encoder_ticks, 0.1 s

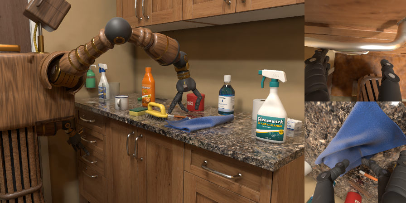R joints -19 122 94 -70 57 52, 536 -576 990, 22 -13 -97, -70 67 -25, 30, tips 0 -24 145, 23 103 129, 0 23 147, -23 103 129. L joints -33 0 122 0 -60 90, 352 237 594, 48 0 -88, 0 -100 0, 126, tips 0 76 145, 23 -74 147, 0 -74 147, -23 -74 147. Torso joints 642. Camera -391 -1399 1227, 63 76 -17, 77 -64 0
1836,3433,3122,1257,2701,2638,30,0,-24,145,23,103,129,0,23,147,-23,103,129,1670,2048,3435,2048,1366,3072,126,0,76,145,23,-74,147,0,-74,147,-23,-74,147,642

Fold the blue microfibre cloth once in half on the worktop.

1771,3479,3062,1353,2617,2700,29,0,-24,145,23,103,129,0,23,147,-23,103,129,1670,2048,3435,2048,1366,3071,126,0,76,145,23,-74,147,0,-74,147,-23,-74,147,642
